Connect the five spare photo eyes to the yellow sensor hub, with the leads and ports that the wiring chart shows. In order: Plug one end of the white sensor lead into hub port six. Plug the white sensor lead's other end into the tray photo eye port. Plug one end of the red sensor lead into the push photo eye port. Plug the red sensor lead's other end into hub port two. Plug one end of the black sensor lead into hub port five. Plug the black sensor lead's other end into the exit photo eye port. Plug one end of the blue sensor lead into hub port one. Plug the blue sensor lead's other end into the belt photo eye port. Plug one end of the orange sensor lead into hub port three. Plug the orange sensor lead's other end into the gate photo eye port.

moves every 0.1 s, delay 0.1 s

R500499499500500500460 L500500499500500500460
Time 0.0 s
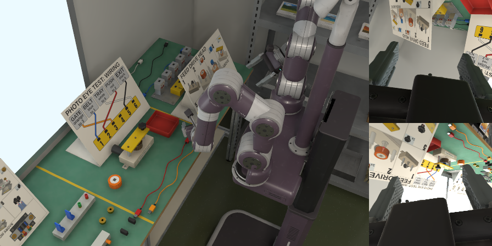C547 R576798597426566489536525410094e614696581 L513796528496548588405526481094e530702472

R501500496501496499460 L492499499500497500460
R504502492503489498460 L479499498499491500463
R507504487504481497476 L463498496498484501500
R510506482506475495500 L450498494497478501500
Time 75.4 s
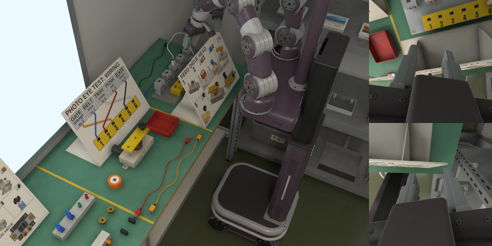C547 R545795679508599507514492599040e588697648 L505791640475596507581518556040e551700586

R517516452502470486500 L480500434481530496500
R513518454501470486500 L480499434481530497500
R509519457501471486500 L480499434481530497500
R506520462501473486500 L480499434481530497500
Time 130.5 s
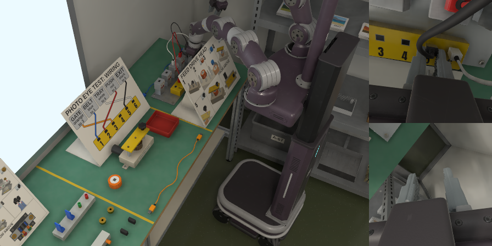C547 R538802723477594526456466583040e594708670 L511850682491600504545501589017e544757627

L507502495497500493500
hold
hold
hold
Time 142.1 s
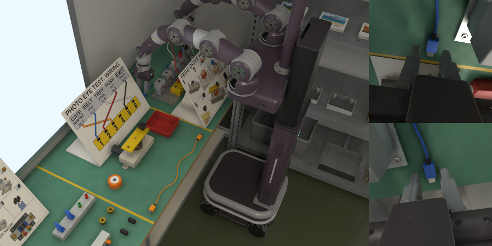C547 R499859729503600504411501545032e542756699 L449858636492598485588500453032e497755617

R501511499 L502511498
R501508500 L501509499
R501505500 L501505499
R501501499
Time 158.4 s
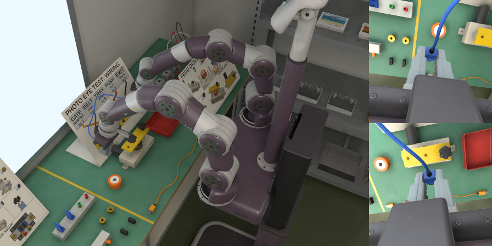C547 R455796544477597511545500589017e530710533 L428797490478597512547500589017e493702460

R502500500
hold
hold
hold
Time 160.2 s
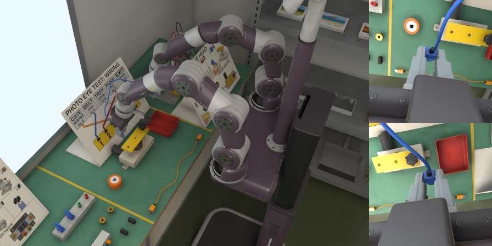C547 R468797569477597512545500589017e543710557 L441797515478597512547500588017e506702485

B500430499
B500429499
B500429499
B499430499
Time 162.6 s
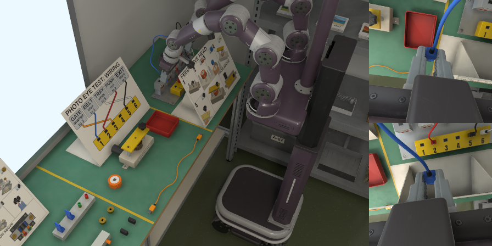C547 R505797644477597512546500589017e580711631 L479797590477597512547500588017e545702559

R457518508502500504500
R454525510502500504500
R455532511502499505500
R464539513502499506500
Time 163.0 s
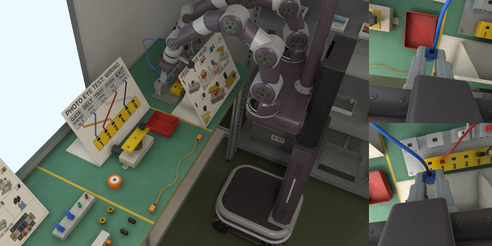C547 R489805647475596514546499589017e566722633 L479797590477597512547500589017e545702559

R476543515503500506500
R487541515502500505500
R494536513501500504500
R499530512501500503500
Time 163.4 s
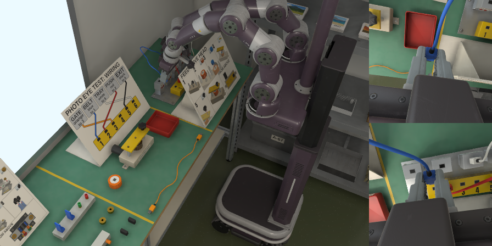C547 R477823652469594516546500589017e557738636 L479797590477597512547500588017e545702559

R503526512
R504519509
R504513506
R503506503
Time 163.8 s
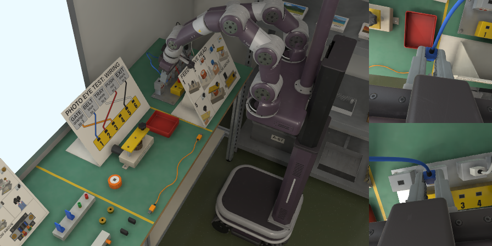C547 R477834657467593517546500589017e555746638 L479797590477597512547500588017e545702559

hold
hold
hold
hold
R501504501500499500500
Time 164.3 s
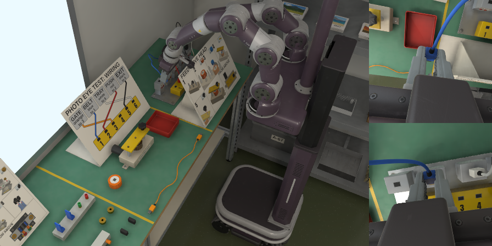C547 R477836658467593517546500589017e555747639 L479797590477597512547500588017e545702559

R500509502
R500510502
R501507501500500501500
R502503501
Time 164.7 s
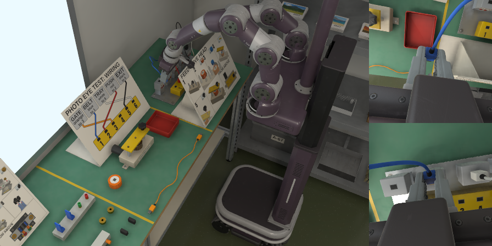C547 R477840659467593517545500589017e554749639 L479797590477597512547500588017e545702559

R503501502
R503501503
R503500504
R502501502
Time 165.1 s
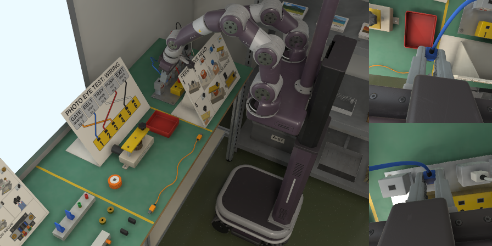C547 R477841659466593516545501589017e554750640 L479797590477597512547500588017e545702559

R501503499
R503506498
R505506497
R507506497
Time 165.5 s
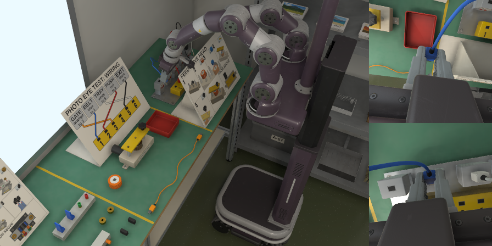C547 R477841659465592517545500589017e554750640 L479797590477597512547500588017e545702559

R509505496
R511504495
R512503494498500496500
R513503494498500495500
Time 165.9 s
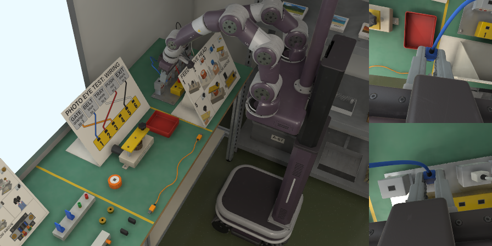C547 R477841659464591518545500589017e555749639 L479797590478597512547500588017e545702559

R513503494498500495500
R513503494498500495500
R512504495497500495500
R509504496497500495500
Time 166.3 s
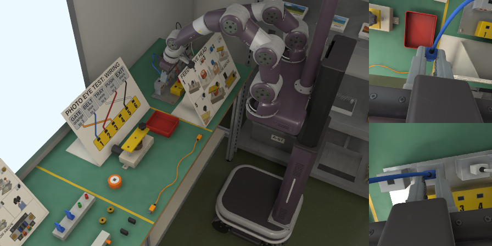C547 R480840657466593517545500589018e556747639 L479797590477597512547500588017e545702559

R508504496498500495500
R507503497
hold
hold
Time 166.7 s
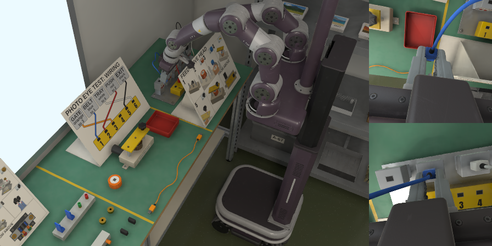C547 R480841657469594516545500589017e555747639 L479797590477597512547500588017e545702559

hold
hold
R504504500500500501500
R502505500501500503500
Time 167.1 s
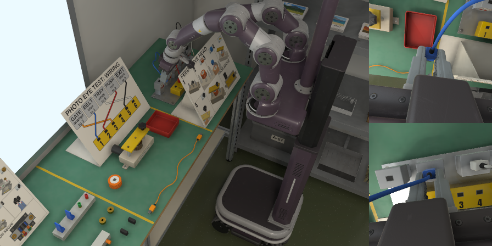C547 R481841657469594516545500589017e555747639 L479797590477597512547500588017e545702559

R502506500501500502500
R503508500501500501500
R503510499501500502500
R504511499502500503500
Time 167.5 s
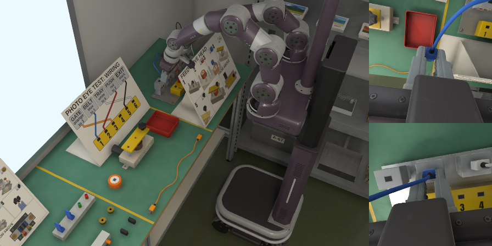C547 R481842657464592518545500589017e556748639 L480797590477597512547500588017e545702559

R505511499502500503500
R505508498501500502500
R503505499500500499500
R501502500498500496500
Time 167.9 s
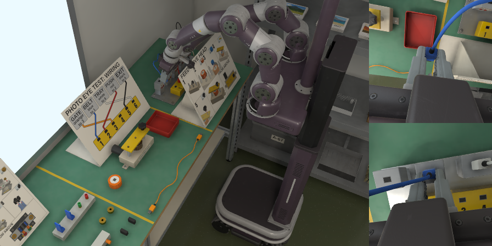C547 R481843657459589521545500589017e558748637 L479797590477597512547500588017e545703559

R501501501498500496500
hold
R501501500
hold
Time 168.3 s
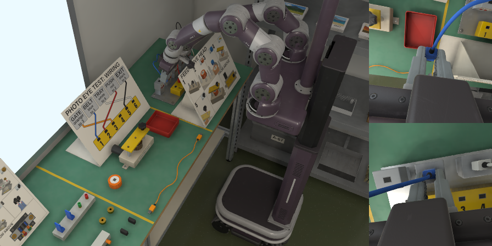C547 R481843657462591519545500589017e557748638 L479797590477597512547500588017e545702559

hold
R501499501
R501497501
hold
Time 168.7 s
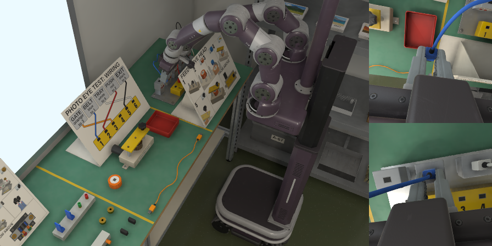C547 R481843657462591519545500589017e557748638 L479797590477597512547500588017e545702559

R501497501500500500515
hold
hold
hold
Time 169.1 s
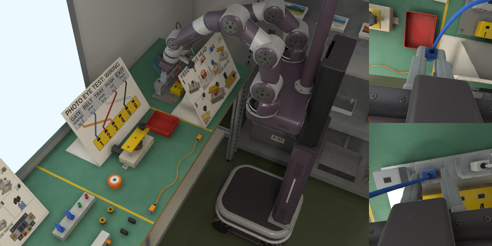C547 R481842657463591519545500589032e557747638 L479797590477597512547500588017e545702559

R500497499
R499487499499500498500
R498475499498500495500
R497460498497500493500
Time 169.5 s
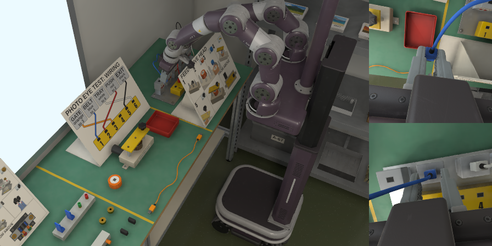C547 R480839657464592518545500589032e557746638 L479797590477597512547500588017e545702559

R500449497496500492500 L501499502
R509441497497499494500 L500502510
R520440498499498495500 L498505521500500501500
R532443499500498496500 L497508534
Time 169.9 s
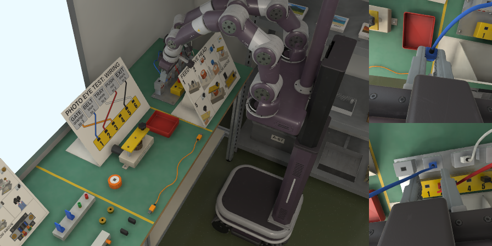C547 R482817656472595514544500590032e558734638 L479798593478597512546500589017e544703560

R541448501501497497508 L495509544501500502500
R547454504503494496500 L494511552501499502500
R552459508504491494500 L493513557502499502500
R558471513505487491500 L492514557
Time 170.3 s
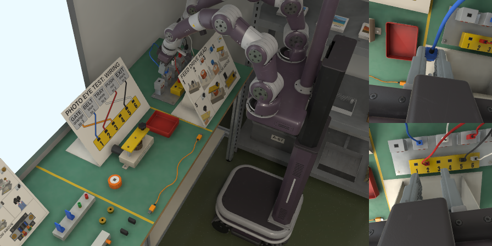C547 R499797657475596515537495593032e573715637 L476802612476596512545501589017e539709570

R563483517507484489500 L492514558502500502500
R561492519508483488500 L493514558
R556497518507483487500 L493516556501500503500
R548499516506485489500 L497526549501500502500
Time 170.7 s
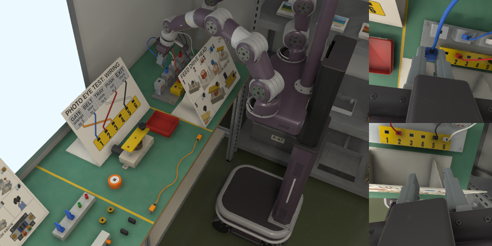C547 R523790664484597520513482597040e590703636 L473808636475596512545500589017e534722585

R539500513506488491500 L502537540501500500500
R528500509504492493500 L509547525500500499500
R519499505503494495500 L515552512500500498500
R511499502 L518548500500500497500
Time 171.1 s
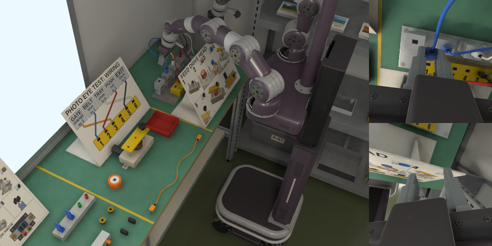C547 R537790669491597524496475597040e599700635 L474825651475596511545501589017e531740597

L520541493500500497500
L519533490
L516526491499500499500
Re490490503 L512517493499500499500
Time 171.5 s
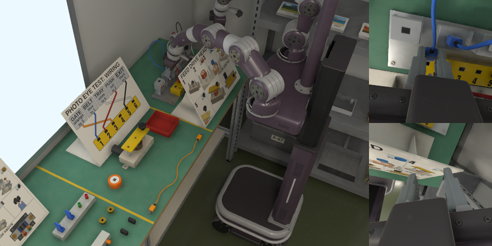C547 R539790670492596525494474596040e600699635 L482842649478597511545500589017e532747599

L508512495
L504506497500500499500
hold
L501498499
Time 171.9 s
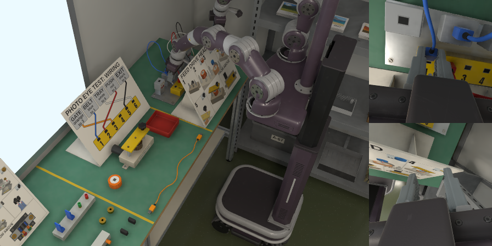C547 R539790670492596525494474596040e599699635 L484847648480597510545500589017e532750600

hold
hold
hold
L501500499
L505503497500501500500
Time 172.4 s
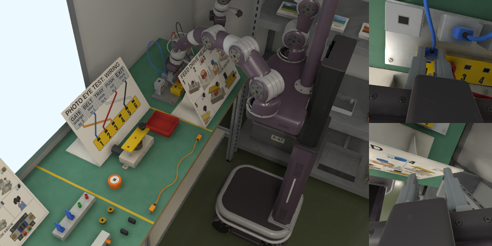C547 R539790670492596525494474596040e599699635 L484847648480597510545500589017e532749599

L509506495500502500500
L508506495
L505505497
L503505498
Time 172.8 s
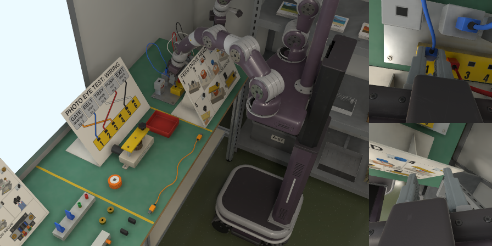C547 R539790670492596525494474596040e599699635 L487849647480597510546500589017e533749599

L502506499
L501504501
L502502502
L502502503
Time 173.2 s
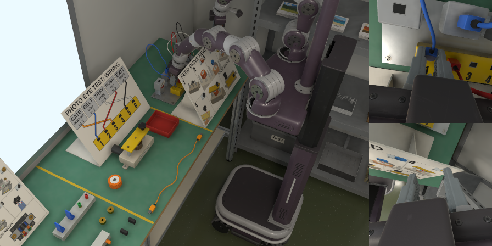C547 R539790670492596525494474596040e599699635 L487851647480598510546500589017e533751600

L502502502
L501501500
L501503498
L503505497
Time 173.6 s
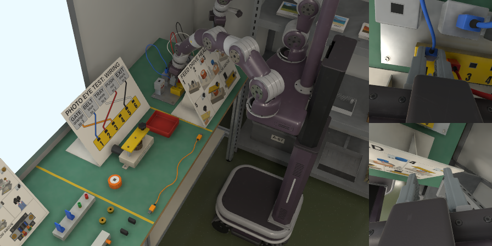C547 R539790670492596525494474596040e599699635 L487852647480597510546500589017e533751600

L505506496
L507505495
L509504494499500498500
L511502493498500496500
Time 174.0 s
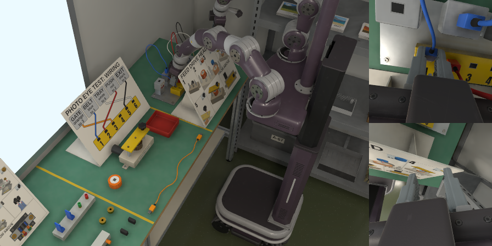C547 R539790670492596525494474596040e599699635 L487852647478597512546500589017e534751600

L513501492496500494500
R503498498500500500500 L514501492495500492500
L513501492495500492500
L512502493495500491500
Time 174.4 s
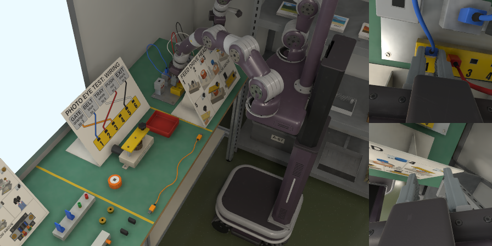C547 R539790670492596525494474596040e599698635 L489851646483598509546500589018e534749600

L511503494495500490500
L510503494495500489500
L510503494495500490500
L508504495496500493500
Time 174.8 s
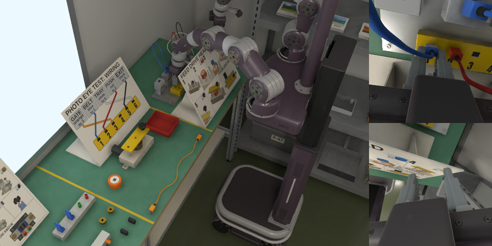C547 R539790670492596525494474596040e599699635 L491850645494600503546500589017e532751600

hold
L506504496499500497500
hold
hold
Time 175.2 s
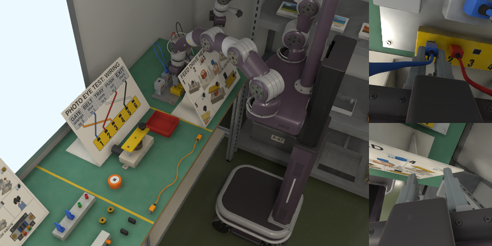C547 R539790670492596525494474596040e599699635 L492850644496600502546500589017e531753600

hold
hold
L502504498500500500500
L500505498501500502500
L500508498
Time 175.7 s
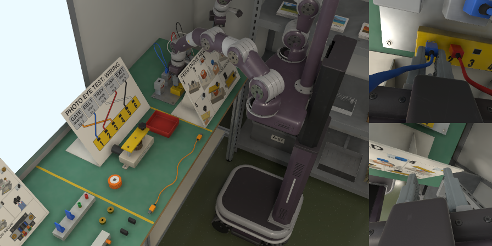C547 R539790670492596525494474596040e599699635 L492850644496600502546500589017e531752600

L501509498501500501500
L501510497501500502500
R499500500 L502511497502500504500
L503511496502500504500
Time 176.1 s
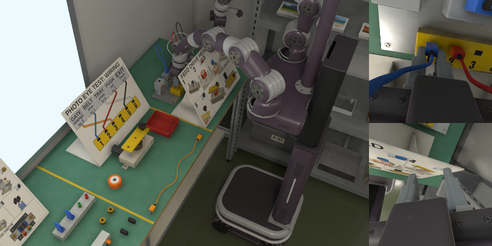C547 R540790669492596525494474596040e599699635 L492852644492600505546500589017e532752600

L503509496501500503500
L501503498499500500500
L499500499498500497500
L498499499498500497500
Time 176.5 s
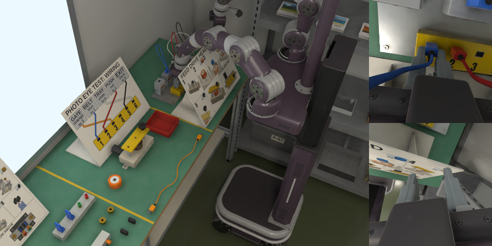C547 R539790670492596525494474596040e599699636 L492853644488599506546500589017e533751600

hold
hold
hold
hold
L500499499
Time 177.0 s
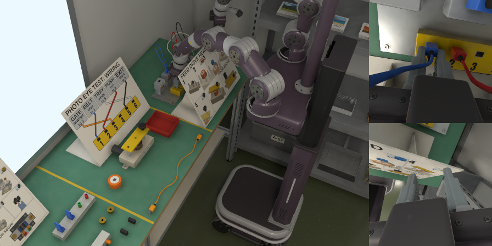C547 R539790670492596525494474596040e599699635 L492853644490599505546500589017e532752600

L500498499
hold
L500498499500500500515
hold
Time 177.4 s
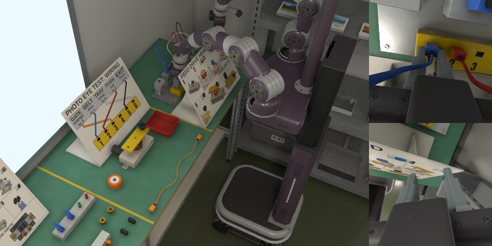C547 R539790670492596525494474596040e599699635 L492853644490599505546500589017e533752600

hold
hold
L500498500
L493490503
L485481506501500501500
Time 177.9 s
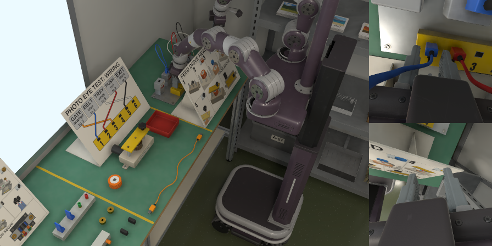C547 R539790670492596525494474596040e599699635 L492852644490599505546500589032e532751600

L477469509502500505500
L473459511504500508500
L478449505504500508500
R502499497500499500500 L485442496503499507500
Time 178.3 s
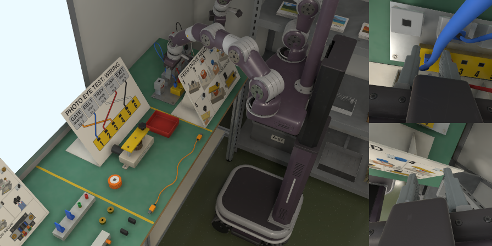C547 R539790670492596525494474596040e599699635 L482838649483598509546500589032e531747599

R506501489500495497500 L492443481502500505500
R512503478500490494500e500494495 L496448467502500503500e504472487
R517506466499484491500 L498452458501501502500
R520510458499480489500 L499456453500503502508
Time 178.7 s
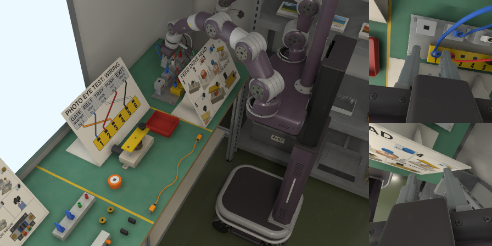C547 R542792664495597524482475595040e600697634 L478815640476596512546500589032e535730590

R522517452499477487500 L499464447497508501500
R521525450498475485500 L499473442494514499500
R516533453497476485500 L499485439491521498500
R512539457498478487500 L499493436489526497500
